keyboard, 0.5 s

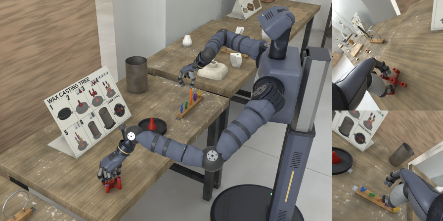R 113 918 1697, 0 100 0, -84 0 54, 31, tips 15 24 124, 23 70 126, 6 69 125, -10 40 66, -22 39 60. L -220 1035 1119, 1 100 0, 92 -1 39, 30, tips 15 -24 124, 23 -69 125, 6 -69 125, -10 -40 66, -21 -39 60. Base. Camera 1887, 0 54 84, 100 0 0

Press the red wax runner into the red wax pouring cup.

L> a1 f24
